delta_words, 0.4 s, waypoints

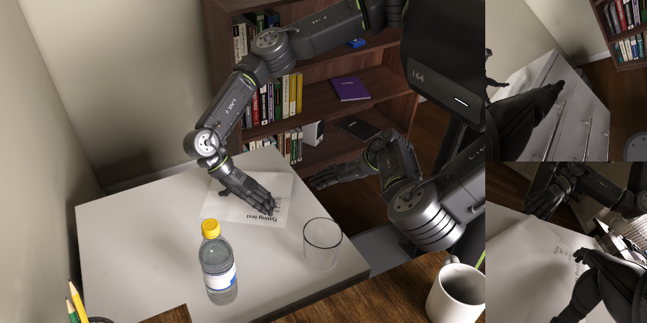R -39 710 662, 0 100 0, 92 0 -40, 81, tips 11 -31 90, 18 110 89, 6 106 94, -11 111 87, -26 105 69. L 228 767 753, 0 100 0, 94 0 -34, 25, tips 47 -87 62, 22 -121 81, 4 -129 86, -15 -122 82, -34 -103 71. Camera 1419, -5 65 76, 100 7 0

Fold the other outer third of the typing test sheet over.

R right 4 up 11 away 12 cw 27t500500499i500499501m497505497r500500501l501500501 L right 0 close 1t500500500i500500500m500501500r500500500l500500500
